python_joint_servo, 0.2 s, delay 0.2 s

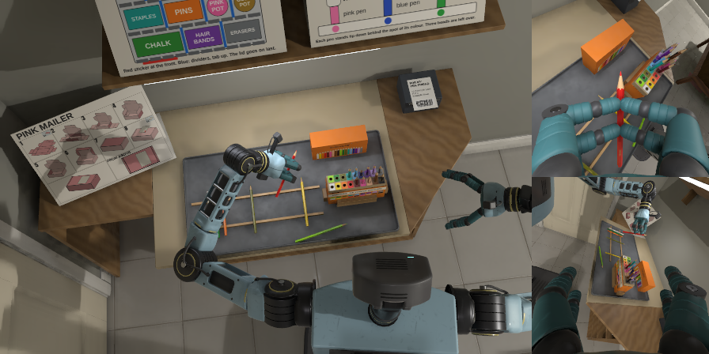R joints 10 61 21 129 -54 80 -156, 356 -181 318, 15 88 -45, 87 10 49, 112, tips 19 -66 131, 19 66 131, -19 66 131, -19 -66 131. L joints 42 64 -24 109 -82 83 -90, 489 237 203, 26 -56 -79, -61 -73 32, 0, tips 19 7 108, 19 -7 108, -19 -7 108, -19 7 108. Torso joints 605. Base. Camera -169 115 1729, 38 12 -92, 6 -99 -10
right.servo_j([0.167, 1.073, 0.372, 2.259, -0.945, 1.399, -2.725])
right.gripper.move(0.112)
right.move_thumb(0.019, -0.066, 0.131)
right.move_index(0.019, 0.066, 0.131)
right.move_middle(-0.019, 0.066, 0.131)
right.move_ring(-0.019, -0.066, 0.131)
left.servo_j([0.738, 1.120, -0.427, 1.896, -1.428, 1.445, -1.577])
left.gripper.move(0.000)
left.move_thumb(0.019, 0.007, 0.108)
left.move_index(0.019, -0.007, 0.108)
left.move_middle(-0.019, -0.007, 0.108)
left.move_ring(-0.019, 0.007, 0.108)
torso.move(0.605)
base.move(0.000, 0.000, 0.000)

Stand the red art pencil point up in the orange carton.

left.servo_j([0.500, 1.055, -0.298, 2.121, -1.434, 1.020, -1.837])
left.move_thumb(0.019, 0.002, 0.104)
left.move_index(0.019, 0.000, 0.102)
left.move_middle(-0.019, 0.001, 0.102)
left.move_ring(-0.019, -0.001, 0.101)
